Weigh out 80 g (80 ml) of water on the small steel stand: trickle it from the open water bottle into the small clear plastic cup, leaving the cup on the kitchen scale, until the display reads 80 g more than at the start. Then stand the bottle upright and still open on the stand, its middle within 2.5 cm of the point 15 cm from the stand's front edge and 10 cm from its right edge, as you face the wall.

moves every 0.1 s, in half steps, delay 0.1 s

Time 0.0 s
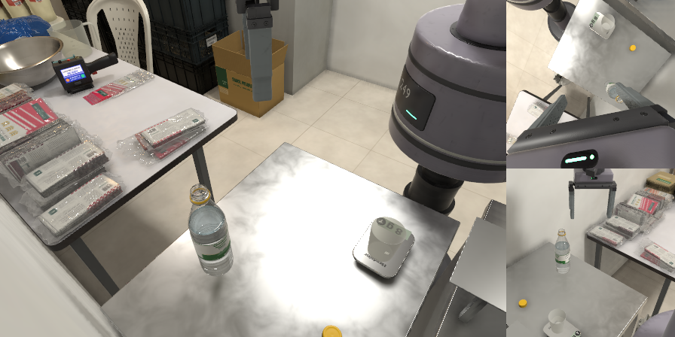C545 R499558354498600506511507401110e567466389

hold
R498504504
R493510508498502499500
R489518512492510493500
R486526513484518487500
R485534510478524481500
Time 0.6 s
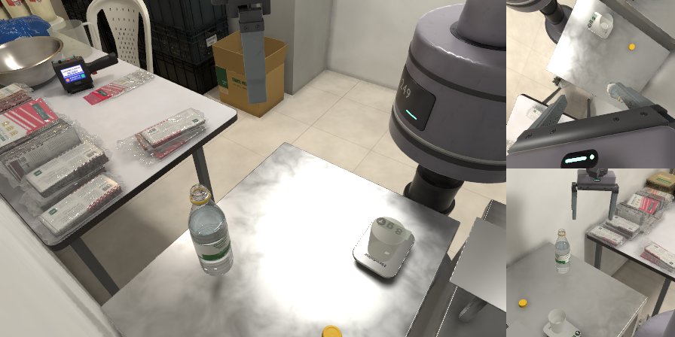C545 R496562357503600501504500400110e563468391

R486538509473530479500
R486540506471534478500
R486542504470534475500
R486544501469536474500
R485546499468536476500
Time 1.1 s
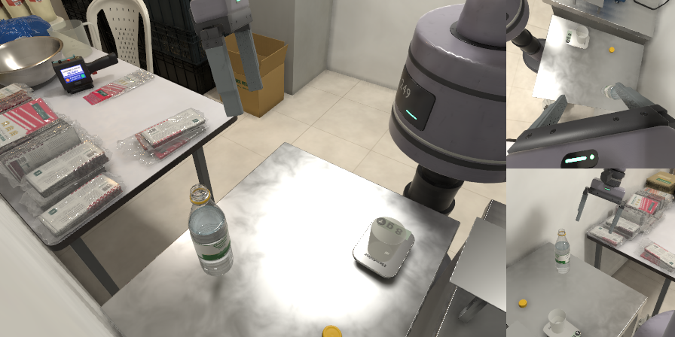C545 R491573359521593471471478407110e550479398

R485548494468536476500
R483548493469536474500
R483550493469536474500
R483550493468536476500
R486548492468538476500
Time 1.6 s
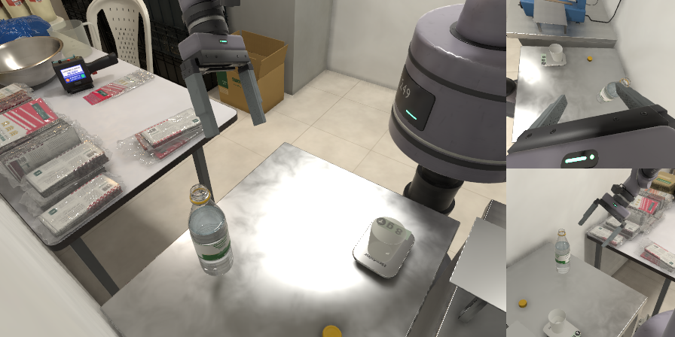C545 R486587359527574438436466431110e538495407

R485546490469538477500
R486546488469536477500
R486546488469536474500
R485544485469538474500
R483544484469538477500
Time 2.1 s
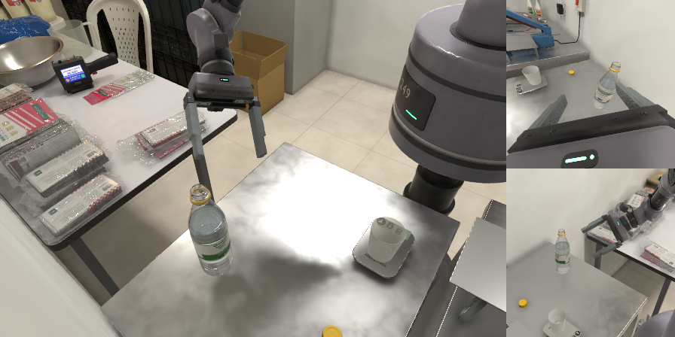C545 R481600358516547413410470467110e532513414

R484542483469536477500
R486538483469538474500
R485534485470536475500
R487528486471534478500
R488524484476530480500
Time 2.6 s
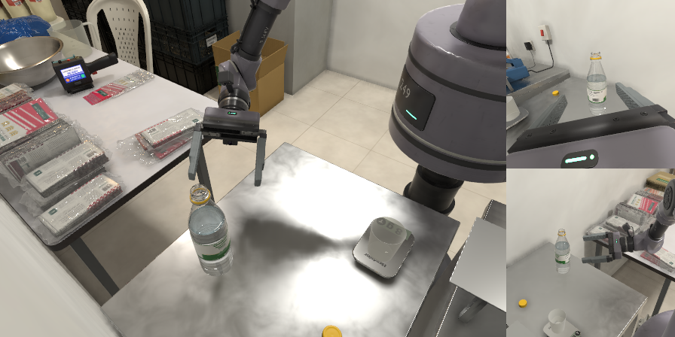C545 R478611355494520402401488504110e530530416

R490522485482524483500
R493518487486518488500
R496514486492510493500
R497510489496504498500
hold
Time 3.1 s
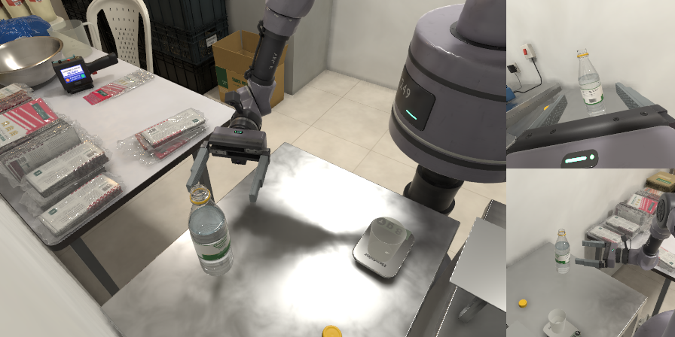C545 R476616352482511402402499518110e530537413

hold
R501500498500502500478
R499502490
R495506479
R491512461
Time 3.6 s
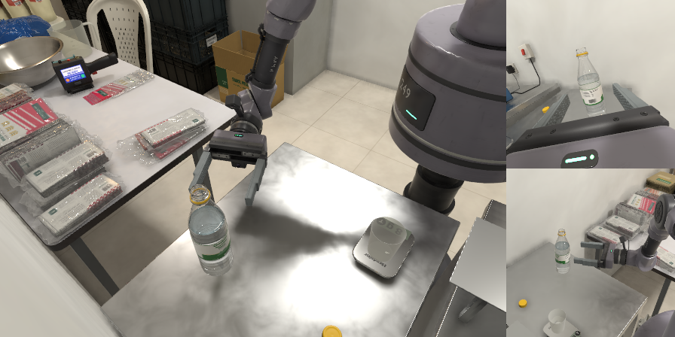C545 R476617349481510402402499519088e530538412

R487516443
R485514435500500500500
R484510432
R487506441
R489504453
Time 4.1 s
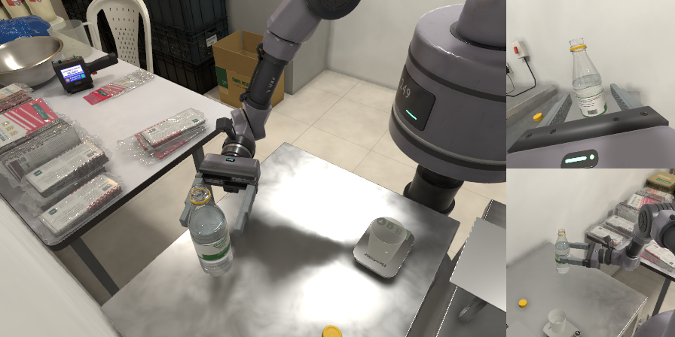C545 R472620333482510402402499518088e531545400

R493502471
R494500486
R497500494
hold
hold
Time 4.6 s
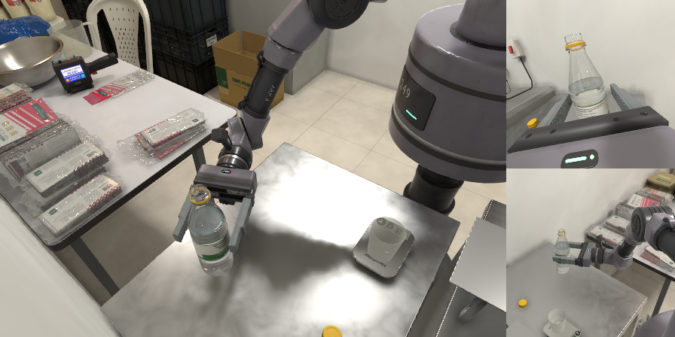C545 R470620328482510402402499518088e531546398

R500500500500500500464
hold
hold
hold
hold
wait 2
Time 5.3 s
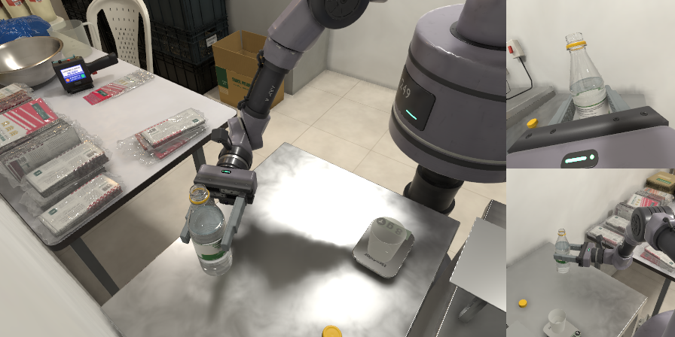C545 R470620328482510402402499518060e531546398

hold
R498488499
R498476499
R500468500
R502468501
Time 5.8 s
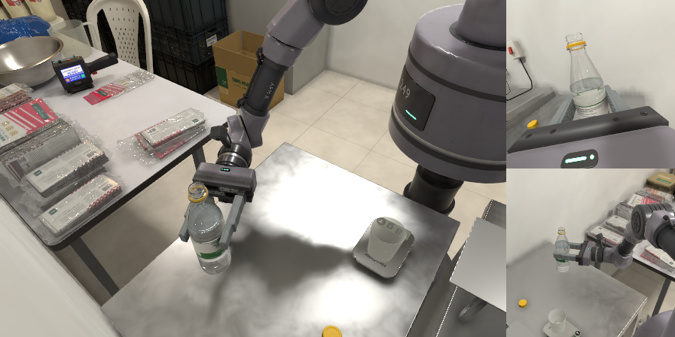C545 R470617328481511402402499519060e531541397

R500478500
hold
hold
hold
R505500503501500503500
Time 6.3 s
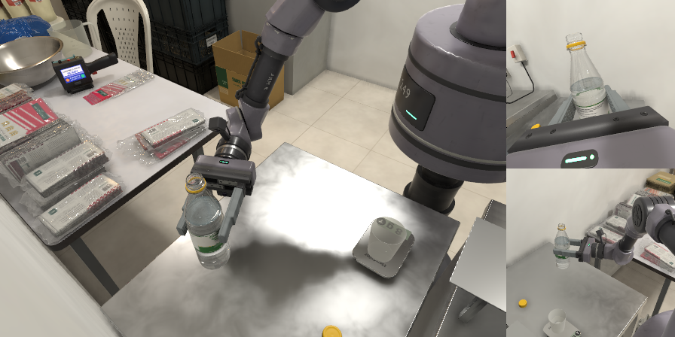C545 R470613328482510402402499518060e531539397

R514500503503498506500
R525498504505492512500
R537496507508488518500
R547496509513486523500
R553496511514484525500
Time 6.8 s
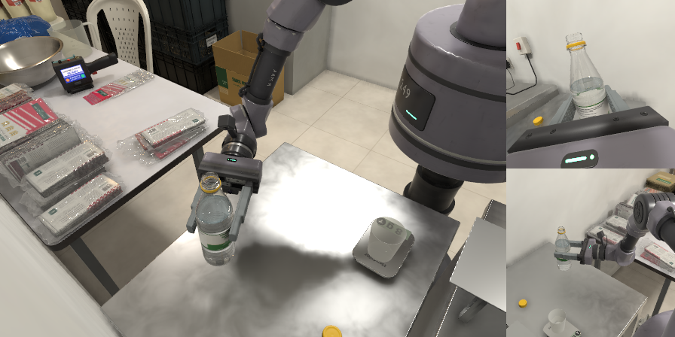C545 R476613330485514402402487513060e530533398

R555498512514482528500
R554502513519482528500
R552504512519482528500
R551504511519482528500
R551506511520482527500
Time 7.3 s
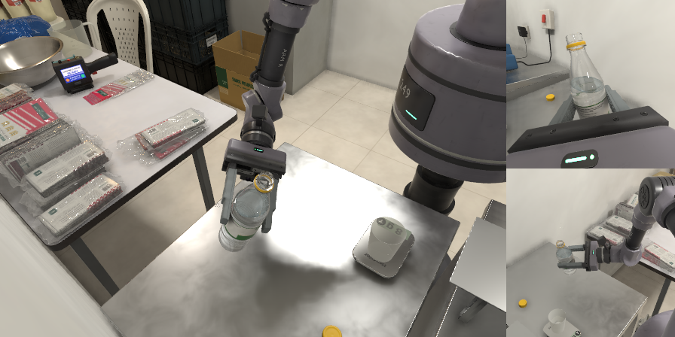C545 R491612332494527404408461495060e531522400

R551508511522484526500
R551510511522484526500
R551512511524484527500
R546516511525486525500
R544516510525486525500
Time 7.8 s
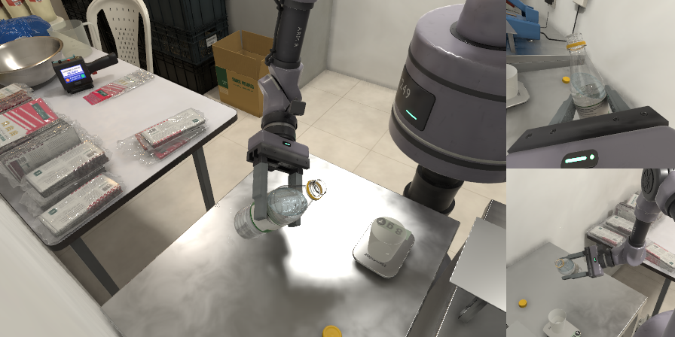C545 R504614335497546411423443473060e533511398

R543518512525488525500
R543520514525490525500
R541522513526490523500
R539522512525490520500
R533522511522492519500
